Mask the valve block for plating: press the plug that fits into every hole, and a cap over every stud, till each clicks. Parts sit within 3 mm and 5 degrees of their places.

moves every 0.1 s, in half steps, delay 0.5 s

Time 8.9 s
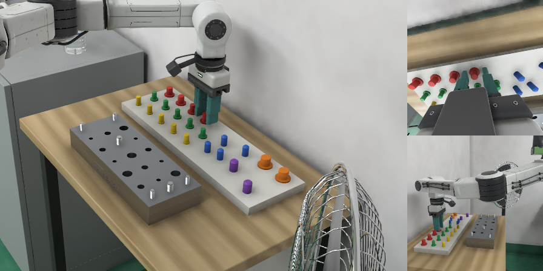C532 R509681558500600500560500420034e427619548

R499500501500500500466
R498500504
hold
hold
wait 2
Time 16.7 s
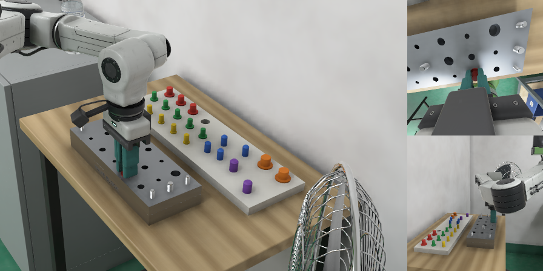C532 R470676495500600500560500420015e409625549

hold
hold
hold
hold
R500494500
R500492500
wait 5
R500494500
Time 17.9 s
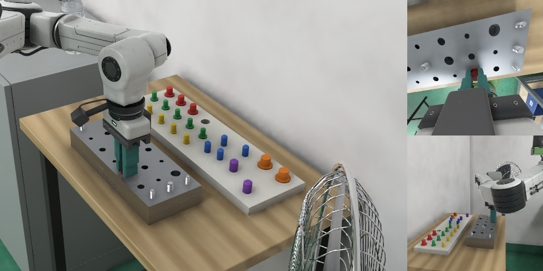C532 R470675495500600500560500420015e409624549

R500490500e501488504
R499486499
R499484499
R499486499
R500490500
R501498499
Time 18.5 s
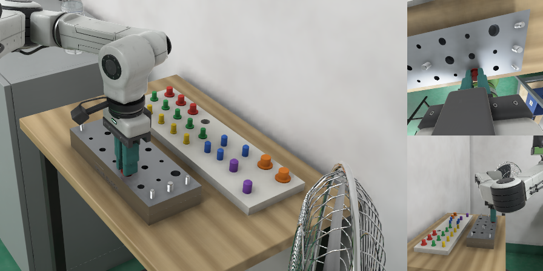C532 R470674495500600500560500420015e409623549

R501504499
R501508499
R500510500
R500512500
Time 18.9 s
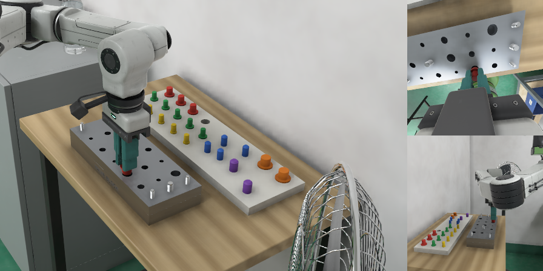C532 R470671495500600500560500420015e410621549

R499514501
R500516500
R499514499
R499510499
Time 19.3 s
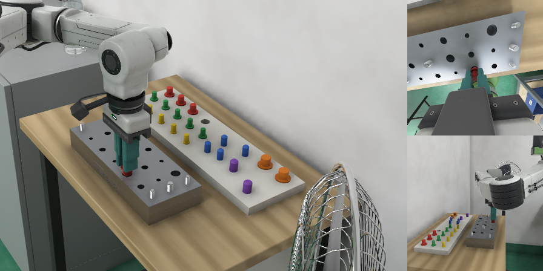C532 R471673495500600500560500420015e410622549

R499510499
R499510499
R499512499
R499514499
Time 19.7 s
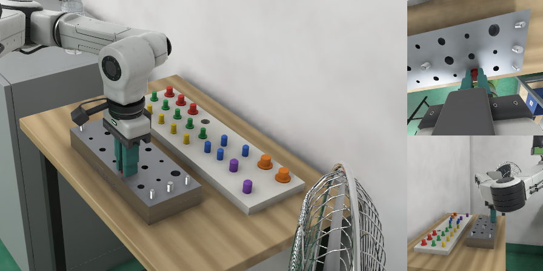C532 R470675495500600500560500420015e409624549

hold
hold
hold
hold
R499508499
R499504499
R499500499
R499498499
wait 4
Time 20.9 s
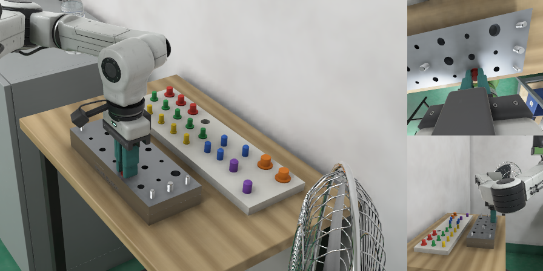C532 R470676495500600500560500420015e409624549

hold
R500496497
hold
hold
hold
hold
hold
hold
R500496497500500500515
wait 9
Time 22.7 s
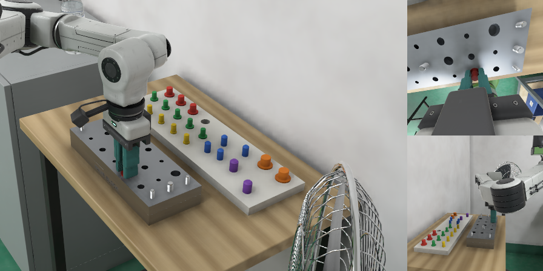C532 R470675495500600500560500420027e409624549

R499492501
R499484501
R502474506
R510468515
R522472534
R534480550e498476507
R547490562e504478504
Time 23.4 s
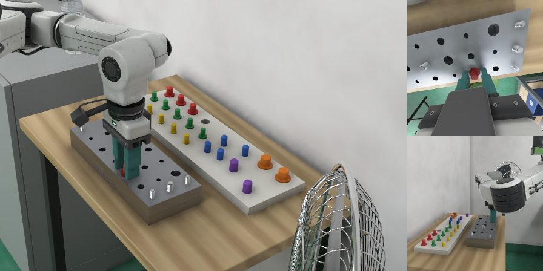C532 R470674495500600500560500420030e409623549

R560496567e514484504
R565498573e521488503
R562498576e523490501
R561498577e525488502
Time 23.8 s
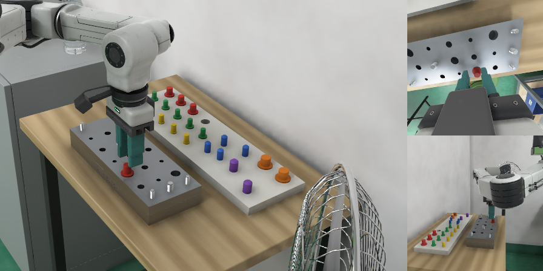C532 R474669500500600500560500420030e409619550

R561500577e528488502
R562500576e534492499
R561502574e538492498
R553518565e534500496
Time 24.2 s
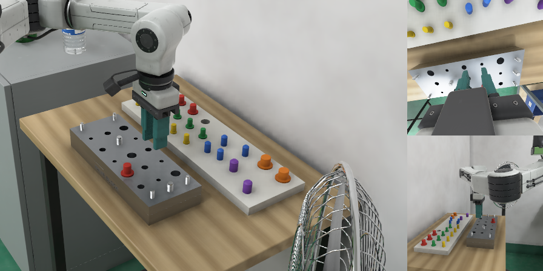C532 R486668515500600500560500420030e413616551

R541534555
R525544537
R512550519
R504546507
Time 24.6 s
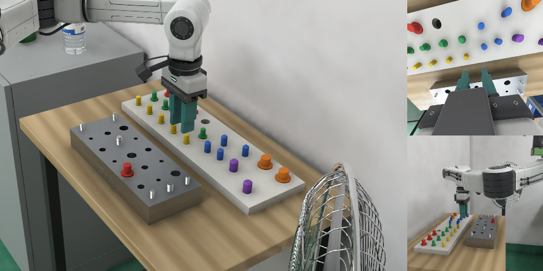C532 R499667531500600500560500420030e421614550

R503538503
R501526501
R500514500
R500506500
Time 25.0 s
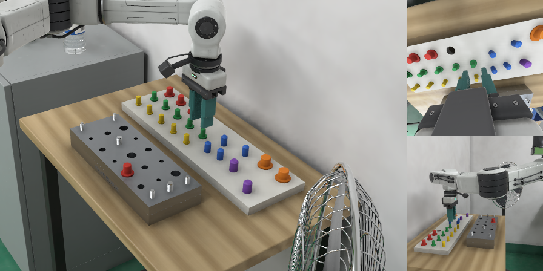C532 R506675541500600500560500420030e425618549

hold
hold
hold
hold
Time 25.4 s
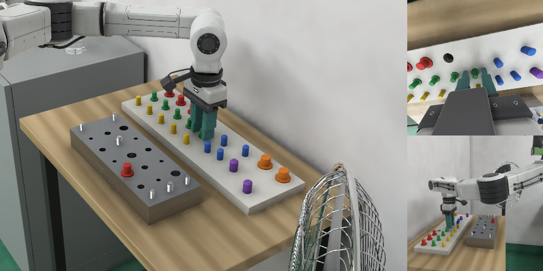C532 R507682542500600500560500420030e425621548

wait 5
R499496499
R499492499500500500470
hold
hold
hold
hold
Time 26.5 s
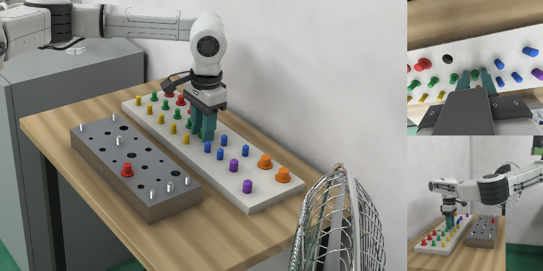C532 R507682542500600500560500420030e425621548

hold
hold
hold
hold
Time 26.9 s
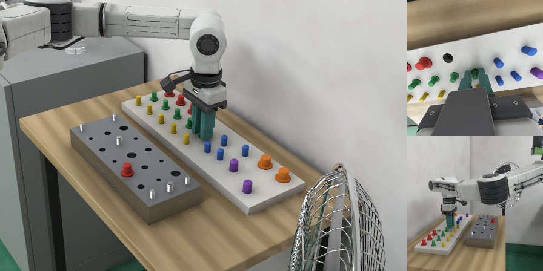C532 R507682542500600500560500420012e425621548

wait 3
R500492500
R500482500e498484504
R500468500
R497460497
R493452483
R484450466
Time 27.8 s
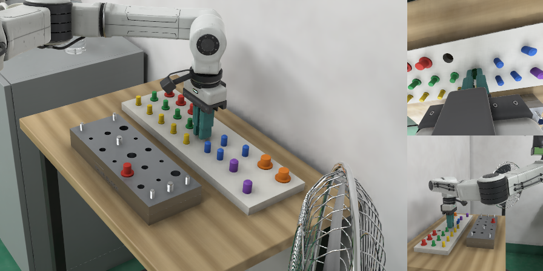C532 R507681542500600500560500420011e425621548

R471464443
R459482424e479496503
R457494412e483500502
R459496411
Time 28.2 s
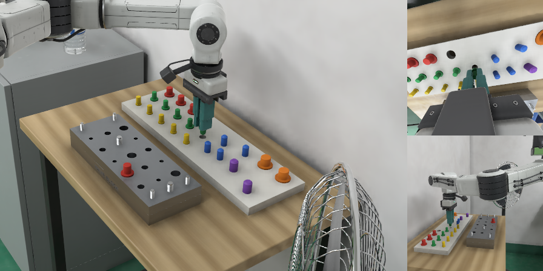C532 R506673540500600500560500420011e424616550

R456500411
R454502412
R454502412e500510497
R454500415e506508498
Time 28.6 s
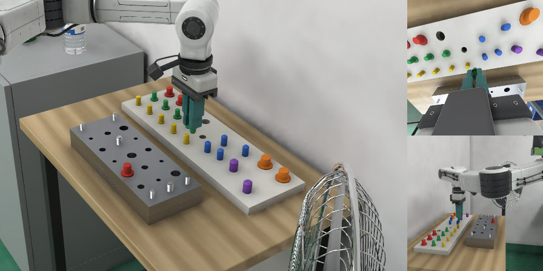C532 R499668526501600501561500420011e421615550

R457498421e514508498
R461498425e521510497
R467496436
R472498447
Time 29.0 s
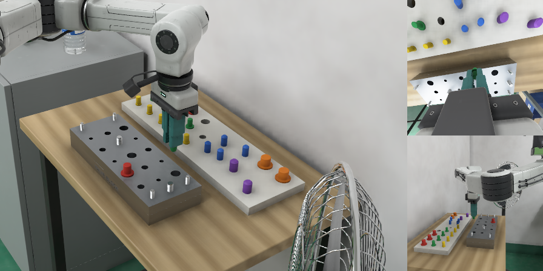C532 R489668507501600501561500420011e420617550

R480504459
R485506468
R491508481
R496508493
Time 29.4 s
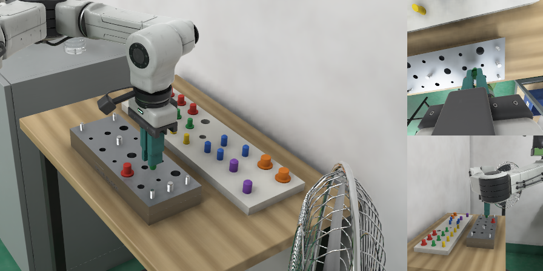C532 R481668492500600500560500420011e423619549

R499506499
hold
hold
hold
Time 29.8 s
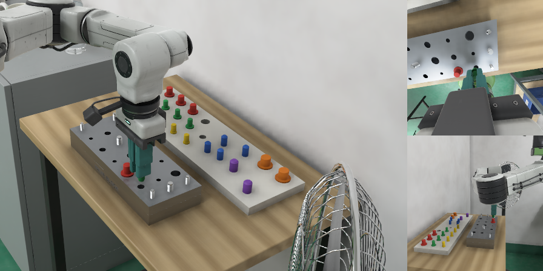C532 R478669485500600500561500420011e427621548

R501504501
R504508502
R503508500
R503506500
hold
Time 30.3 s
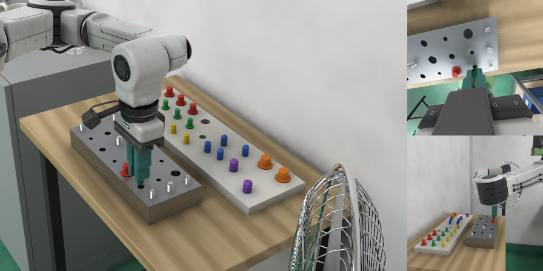C532 R477670485500600500560500420011e426622548

hold
hold
R499502499
R500504497
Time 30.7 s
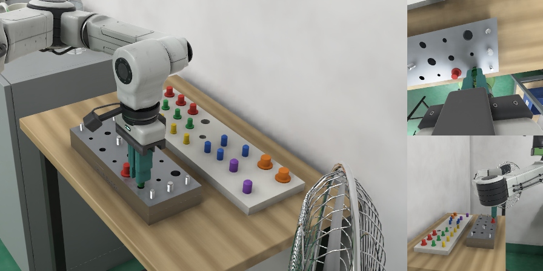C532 R478672485500600500560500420011e426623548

R500506497
R499508499
R500512500
R500514500
R500510500
R500506500
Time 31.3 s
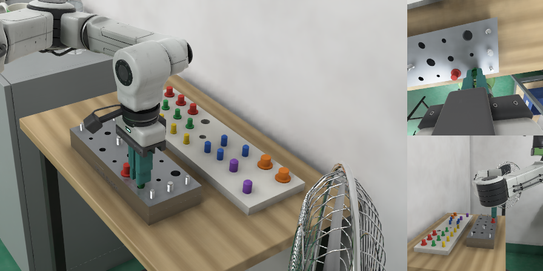C532 R478672485500600500560500420011e427623548

hold
hold
hold
R500504500
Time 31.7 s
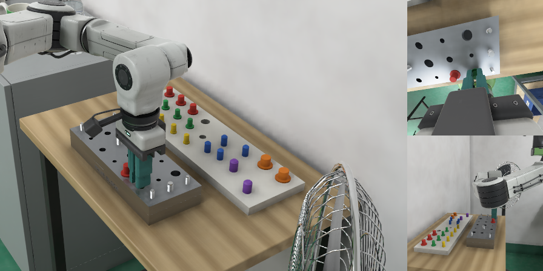C532 R478675485500600500560500420011e426625547

R500506500
hold
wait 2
R501506499
hold
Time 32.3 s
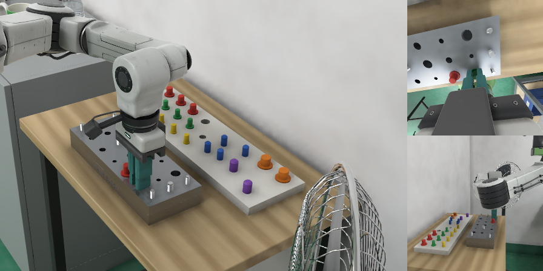C532 R478675485500600500560500420011e425625547

hold
hold
hold
R503508500
R503512500
R503514500
R503516500
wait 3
R503510500
R501506501
R503502500
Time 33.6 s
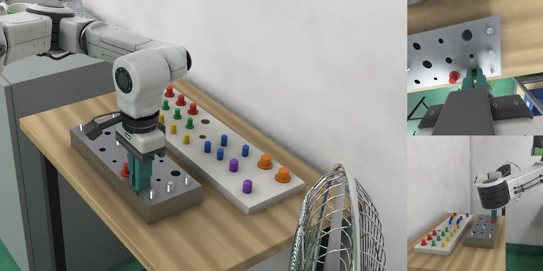C532 R478676485500600500560500420011e425625547

R503498500
hold
hold
hold
hold
R504496499
hold
hold
hold
R503496500500500500518
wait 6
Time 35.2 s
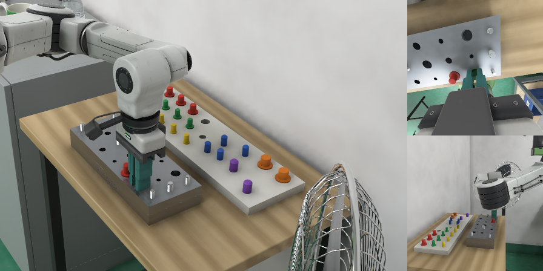C532 R478676485500600500561500420012e426625547

hold
R500492500
R501482501
R504472507
R507466517e494472508
R516470539e482470510
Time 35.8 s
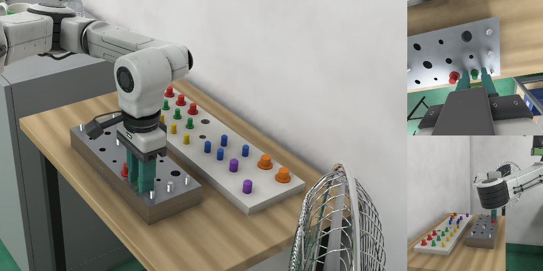C532 R478675485500600500560500420029e426625547

R525480561e471476510
R532490578e465484509
R538494592e467484508
R539498599e471486507
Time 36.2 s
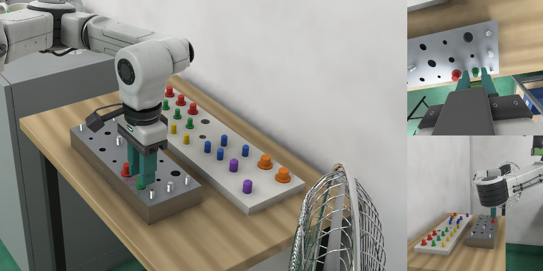C532 R479670487500600500560500420029e426621548

R535498600e474488504
R535500600e484490503
R537504599e491490502
R532514587e499498501
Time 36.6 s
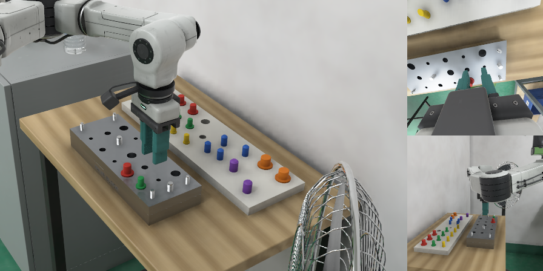C532 R486667502500600500560500420029e420617550

R524524572e500504500
R517540549501500499500e500518497
R511548530e500522494
R506548513
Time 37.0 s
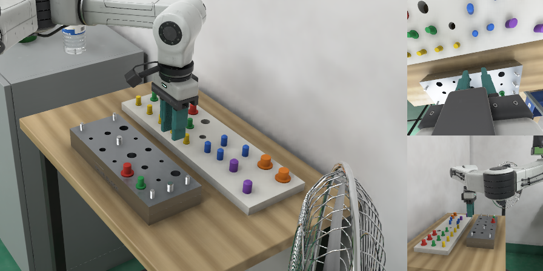C532 R493667523499600499560500420029e417615551

R502540506
R503526500
R501514499
R501506499
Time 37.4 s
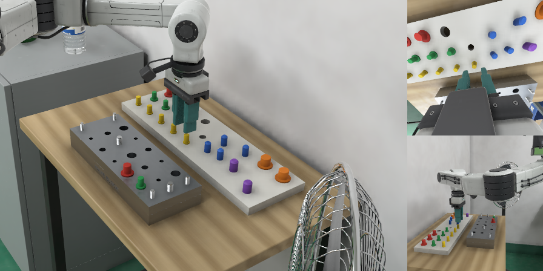C532 R497675535500600500560500420029e417618550

hold
hold
hold
R500498497
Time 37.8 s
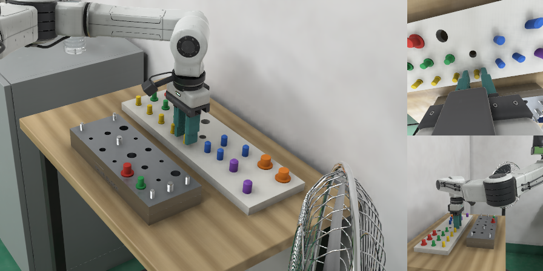C532 R498681536500600500560500420029e417621549

R502498496500500500471
hold
hold
R500500500
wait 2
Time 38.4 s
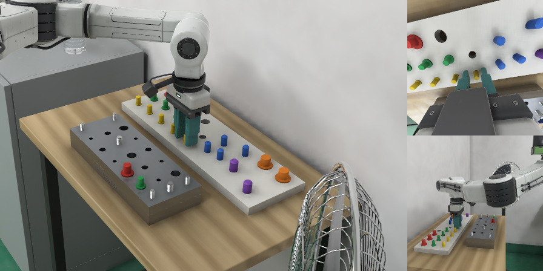C532 R498681535500600500560500420029e417621549

hold
hold
hold
hold
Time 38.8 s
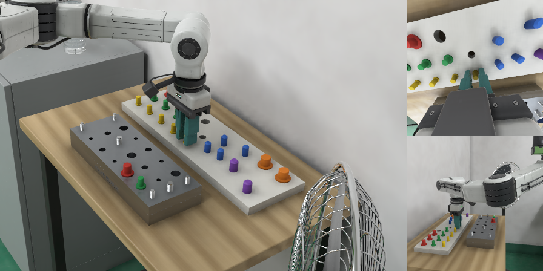C532 R498681535500600500560500420012e417621549

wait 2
R501492499
R500482497
R497468497
R493456495
R484448485e488472508
R471450470e480472507
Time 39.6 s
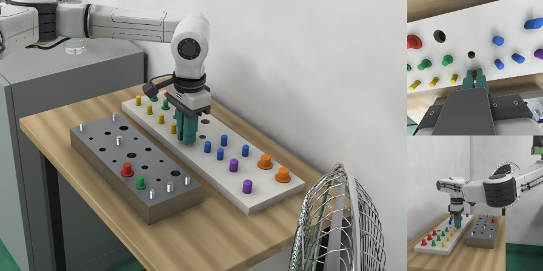C532 R498681535500600500560500420011e417621549

R450466453e466486504
R436486439e455500500
R427500433e451510498
R426504435e451512496
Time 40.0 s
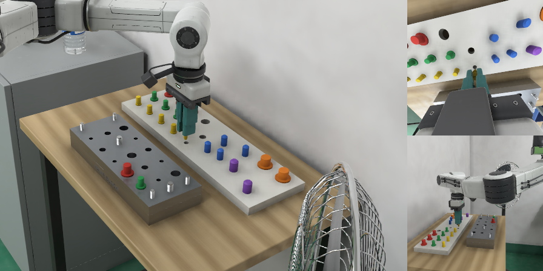C532 R497673534500600500561500420011e416617550

R430502439e455512494
R434498444e461508495
R443500451e466508495
R451502460e472508495
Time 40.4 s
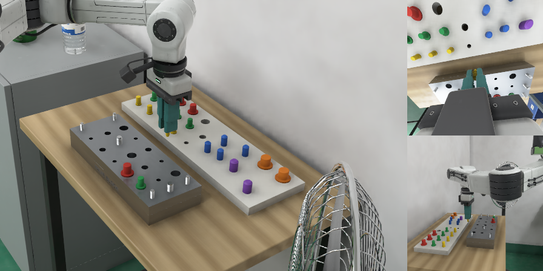C532 R485668522501600501561500420011e408616551

R461506468e478508496
R470508476
R482508486
R493508495
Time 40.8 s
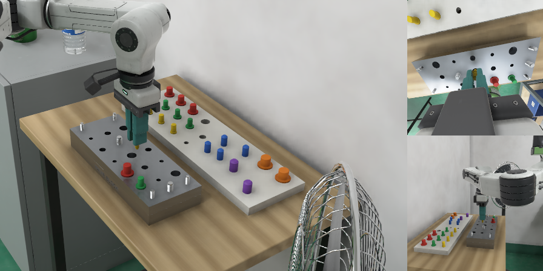C532 R471669510501600500560500420011e399618549

R499506499
hold
hold
hold
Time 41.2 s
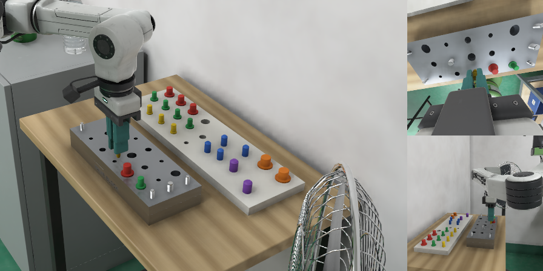C532 R464670505500600500560500420011e395619549

R496502498
R492504499
hold
hold
R500500500
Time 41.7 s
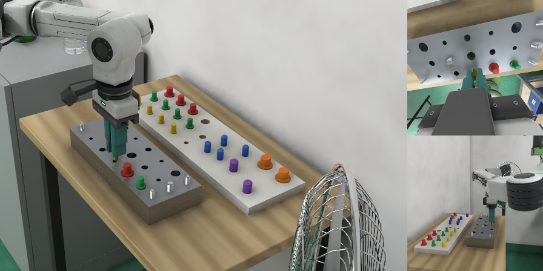C532 R464671505500600500560500420011e395620548

hold
hold
hold
hold
